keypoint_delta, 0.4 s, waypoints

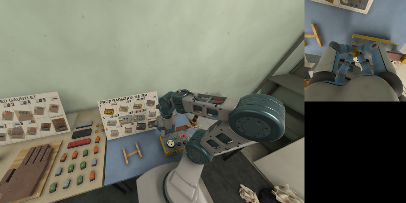R 79 582 353, 0 100 0, 95 0 -32, 23, tips 0 -21 157, 21 0 157, 0 21 157, -21 0 157. Base. Camera 725, 0 68 74, 100 0 0

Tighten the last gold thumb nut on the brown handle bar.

R501499500513500499483500501t500515493i478500488m500477488r524500487 B500500500
